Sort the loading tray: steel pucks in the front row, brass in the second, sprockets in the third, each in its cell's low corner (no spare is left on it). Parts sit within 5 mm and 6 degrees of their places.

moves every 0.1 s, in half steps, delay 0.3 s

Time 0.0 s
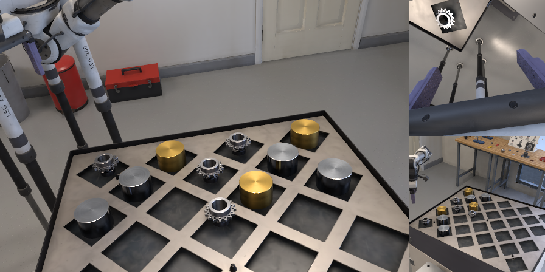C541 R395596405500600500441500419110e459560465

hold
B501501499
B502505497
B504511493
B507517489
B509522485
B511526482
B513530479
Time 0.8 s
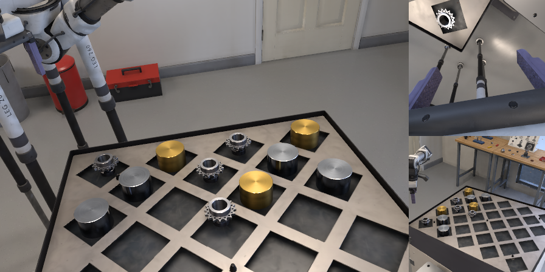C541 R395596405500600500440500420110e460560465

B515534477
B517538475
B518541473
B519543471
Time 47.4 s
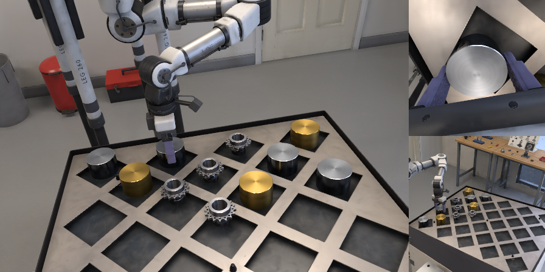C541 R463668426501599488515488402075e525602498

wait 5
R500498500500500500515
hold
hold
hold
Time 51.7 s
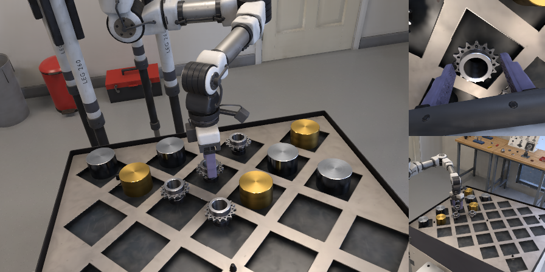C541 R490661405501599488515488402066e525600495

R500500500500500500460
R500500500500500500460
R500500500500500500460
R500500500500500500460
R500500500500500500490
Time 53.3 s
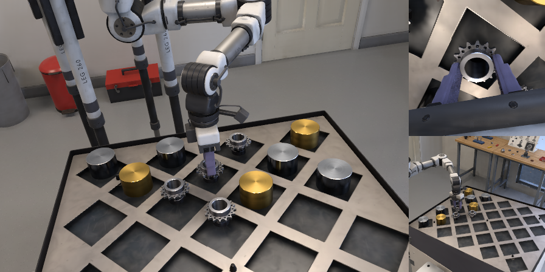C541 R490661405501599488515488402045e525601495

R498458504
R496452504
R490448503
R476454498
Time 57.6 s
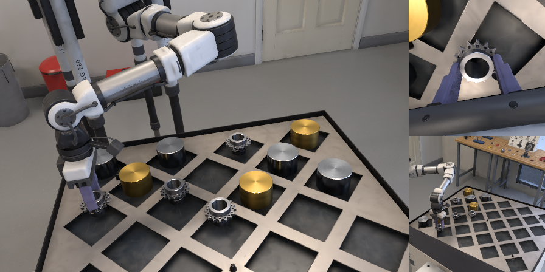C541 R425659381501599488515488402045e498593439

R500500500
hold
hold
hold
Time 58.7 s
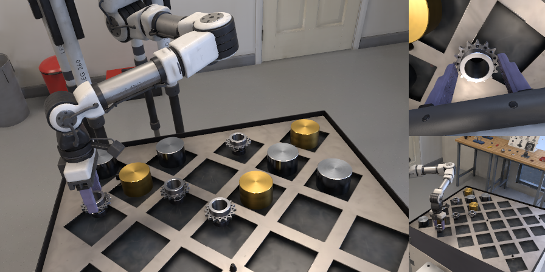C541 R425660381501599488515488402059e498593439

hold
R500496500
R500492502
R500484502
R500476504
R504468504
R514468505
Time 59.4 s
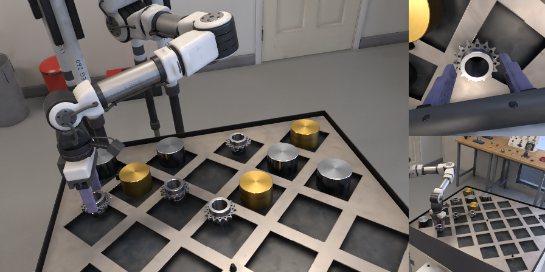C541 R425659382501599488515488402063e498593439

R530474504
R547486504
R556492503
R564496503
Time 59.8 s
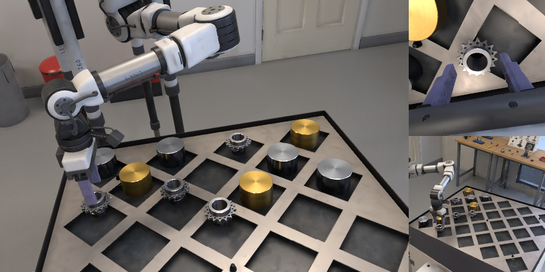C541 R426653382501599487515487402063e499590441

R568498502
R575500504500500500506
R579500506
R581500505500500498512
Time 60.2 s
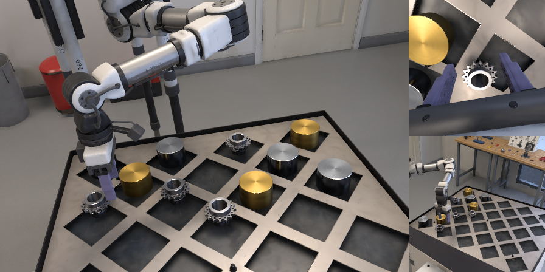C541 R436651383501599488515487402063e505589448

R583500503
R585500503502498500505
R587500503
R589500503500500500506
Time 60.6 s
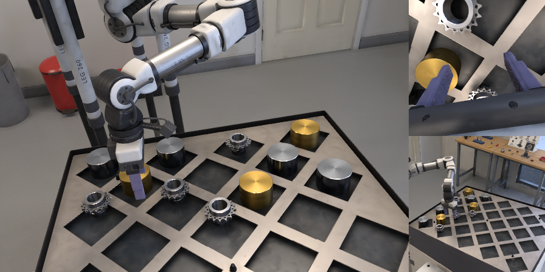C541 R454651384501599487515487402075e512590458

R587498503e520512543
R587498503500500498506
R587498503
R587498503
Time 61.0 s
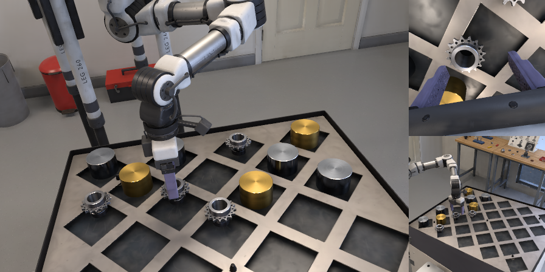C541 R472651384501599488515488402087e517591468

R585498503500500500500
R583500503
R579500504
R577500504500500500503
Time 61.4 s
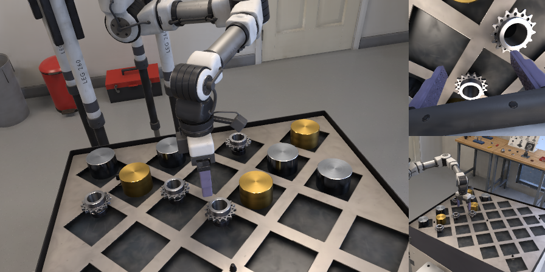C541 R489651385502599488515488402093e520593476

R570500502
R566504503
R554516502
R540528499500500498503
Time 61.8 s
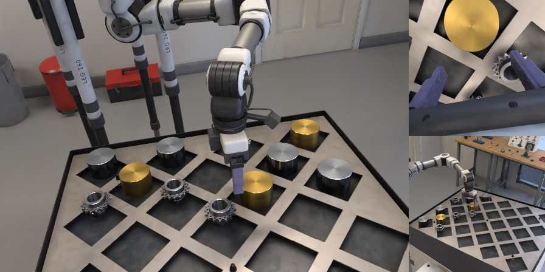C541 R505650386501599488515488402093e522594481

R520538494
R507538493
R502536494
R502528496
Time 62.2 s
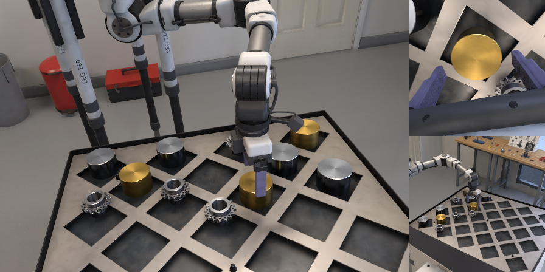C541 R515654386501599488515488402096e523596483

R500520496
R500512498
R500506500
hold
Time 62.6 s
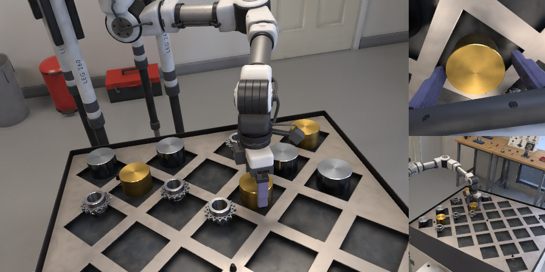C541 R516661385502599488515488402096e523600482

R500500502500498500460
R500500500500498500460
R500500500500500500460
hold
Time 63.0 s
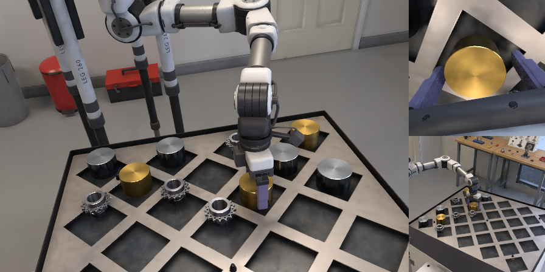C541 R516662385502599488515488402096e523600482

hold
R500500500500500500460
R502500498500500500460
R500500498500500500490
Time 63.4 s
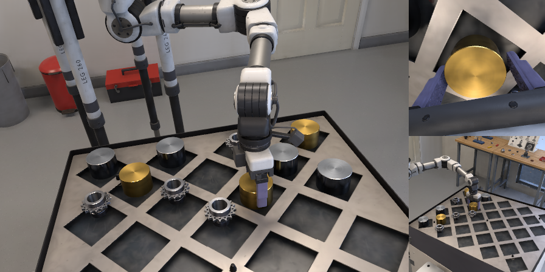C541 R516662385502599488515488402083e523600482

R500500498500500500490
R500500498500500500490
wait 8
R500496500
R500490500
R500478502
R498464502
R497448506498500500500
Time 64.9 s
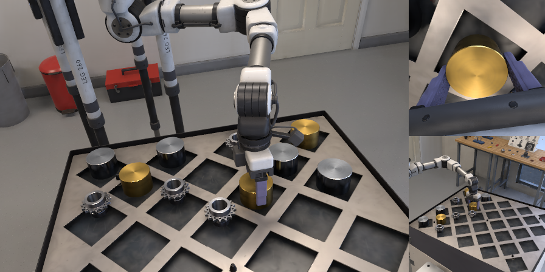C541 R516662385502599488515488402075e523600482

R491440511
R480438524
R466450531
R457470540
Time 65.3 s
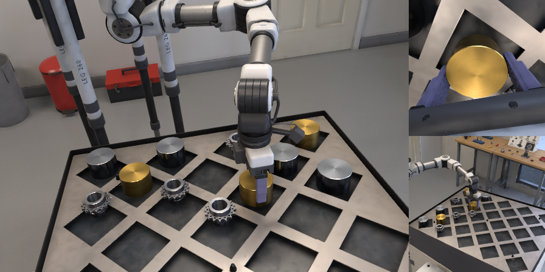C541 R516659385501599489515488402075e523598482

R449488542
R445494545
R445494543
R447492542e504506528
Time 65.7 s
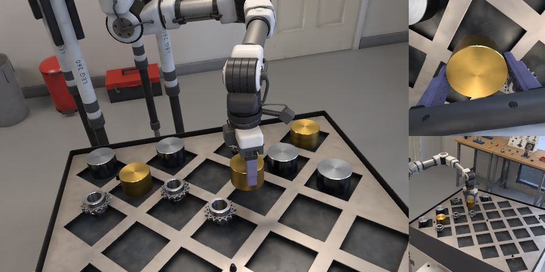C541 R511652390502599488515488402075e523594488

R449494542e504508526
R451498540e502502520
R455506536e501500518
R468518525e501508508
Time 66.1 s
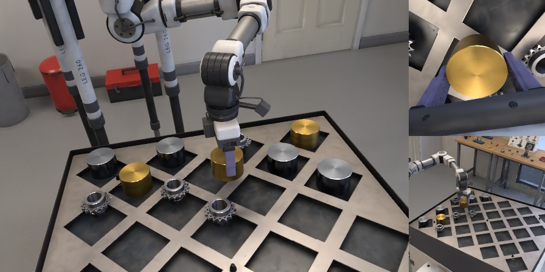C541 R500653398502599488515488402075e524594493

R481526512e500512498
R494528502e500512494
R496522500e500512494
R500512500e500506498
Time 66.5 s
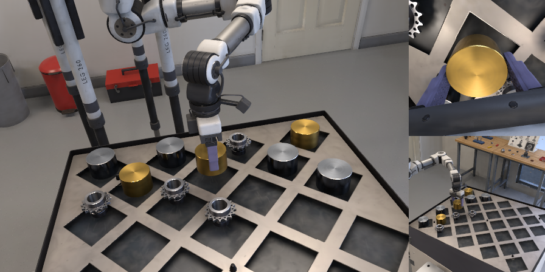C541 R490656406502599488515488402075e525596497

R498502500e500504498
Re500500500
hold
R500488502
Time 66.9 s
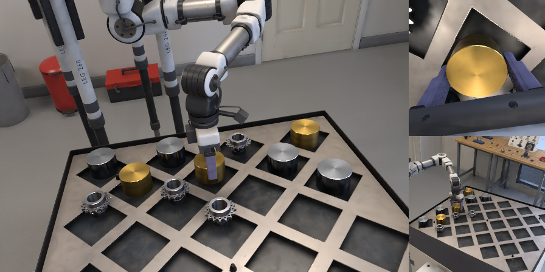C541 R490664406501599488515488402075e525599496

hold
hold
hold
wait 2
R498486502
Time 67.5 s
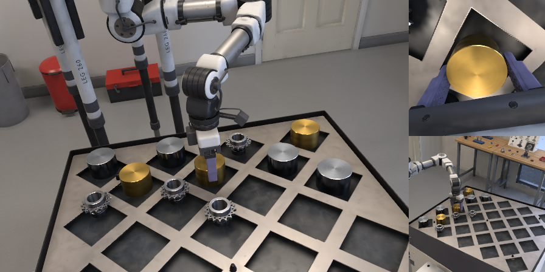C541 R490664406501599488515488402075e525600496

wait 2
R498486504
R497486506
R497488506
R497490506
R497492508
R495490508
R497490506
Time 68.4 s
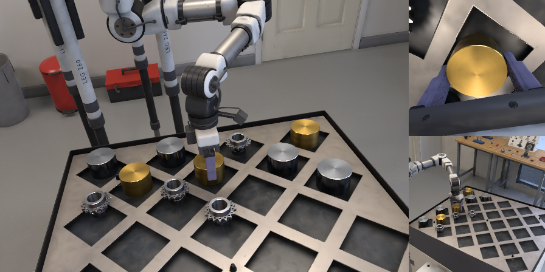C541 R489664407501599488515488402075e525600496

hold
hold
R498490502
hold
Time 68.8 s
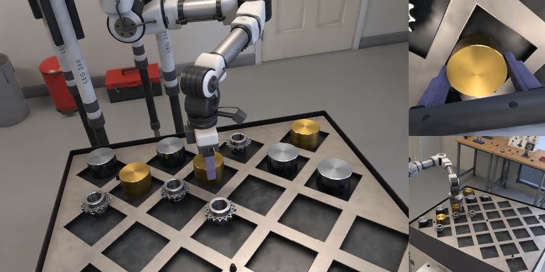C541 R489665407502599488516487402075e525600497

hold
hold
R498488502
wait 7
R498498502500500500515
hold
hold
hold
hold
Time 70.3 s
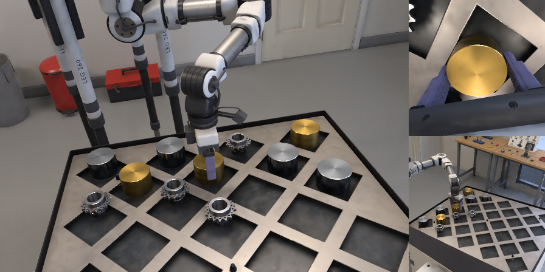C541 R489665408502599488515488402075e525600497

hold
R502502500
hold
hold
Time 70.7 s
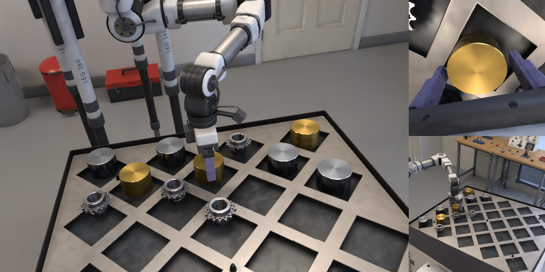C541 R489664408502599488515487402090e525600497

hold
hold
hold
R500502500
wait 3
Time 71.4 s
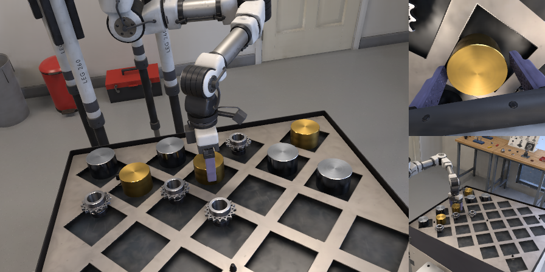C541 R489665408502599488515488402090e525600497

R500492500
R498484502
R498470506
R501458510500500500497
R512454521
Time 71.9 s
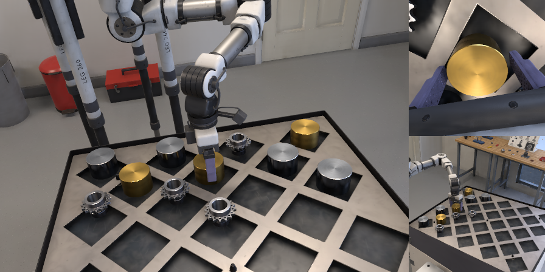C541 R489664408502599488515488402090e525600497

R525462534
R542480549
R553496556500500500480
R555506562
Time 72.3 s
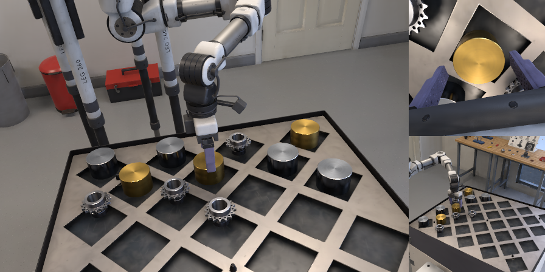C541 R489658409502599488515487402090e525596500

R553508562502500500493
R551512558
R546518548
R533530529500500500500
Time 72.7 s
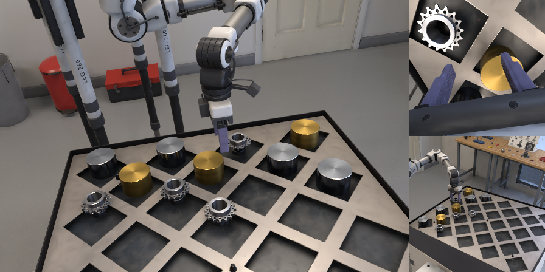C541 R499655421501599487515487402067e524596515

R517540513
R506536502
R502524498
R500512498
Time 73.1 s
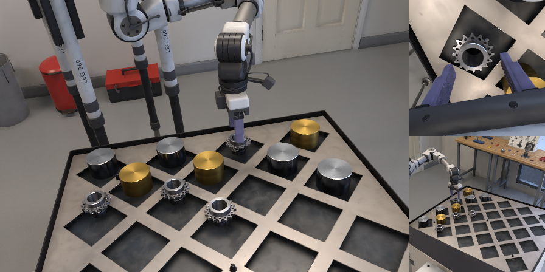C541 R508659430501599488515488402066e522598527

hold
hold
R500500500500500500460
R500500500500500500460
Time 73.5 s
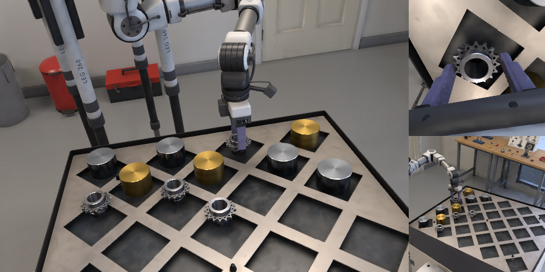C541 R509664430501599488515488402066e522601527

R500500500500500500460
R500500500500500500460
R500500500500500500460
R500500500500500500490
R500500500500500500490
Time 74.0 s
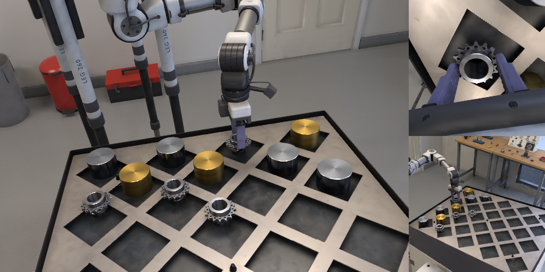C541 R509664430502599488515488402054e522601527

R500500500500500500490
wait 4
R500496500
R500490502
R500478502
R500468504
R498456504e497484508
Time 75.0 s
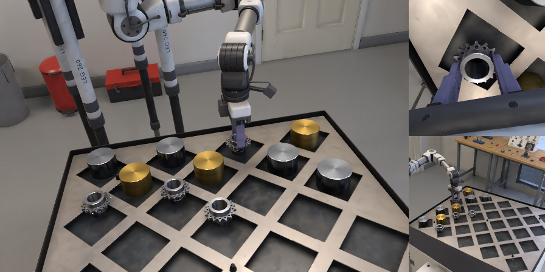C541 R509664431501599488515488402045e522601527

R498450504e497482508
R500444496e500480494
R505444484e503474484
R507456461
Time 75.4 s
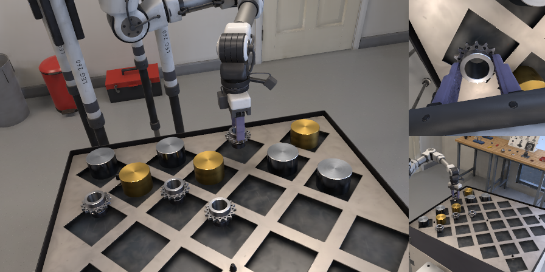C541 R509657431502599488515488402045e522598528

R509472441
R510482427
R512488423
R512488423
